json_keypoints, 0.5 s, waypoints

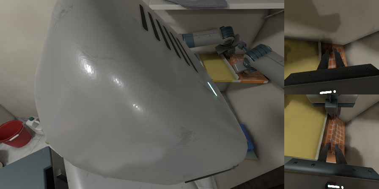R 858 143 393, 70 26 -66, 68 -51 52, 26. L 971 297 392, 76 8 -65, 60 -46 65, 22. Base. Camera 42 -92 834, 36 61 -71, 85 -53 -3
{"right": {"points": [774.0, 111.7, 472.9, 842.5, 154.8, 381.4, 874.0, 131.3, 405.6]}, "left": {"points": [880.2, 288.0, 469.5, 983.6, 287.3, 405.2, 958.3, 306.7, 378.0]}, "base": [0.0, 0.0, 0.000]}

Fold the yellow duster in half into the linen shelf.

{"right": {"points": [722.7, 78.1, 522.0, 785.2, 125.3, 428.2, 818.2, 100.7, 449.2]}, "left": {"points": [814.5, 265.3, 499.8, 924.3, 260.4, 447.2, 902.0, 277.4, 415.9]}, "base": [0.2, 0.1, 0.000]}
